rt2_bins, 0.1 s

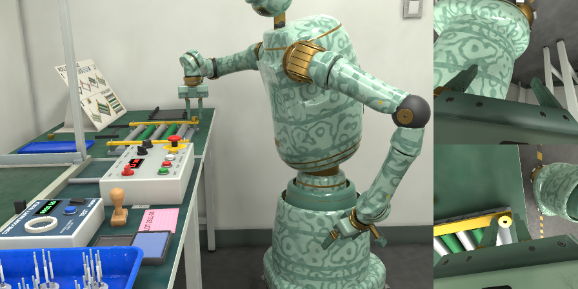R 432 -211 822, 0 0 -100, -99 17 0, 33. L 28 258 485, 23 -59 -78, 93 37 -1, 110. Base. Camera 547 1545 1165, -11 -96 -25, -99 12 -4

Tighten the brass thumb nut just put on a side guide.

0 128 128 129 128 128 111 214 128 128 128 128 128 128 0 128 128 128
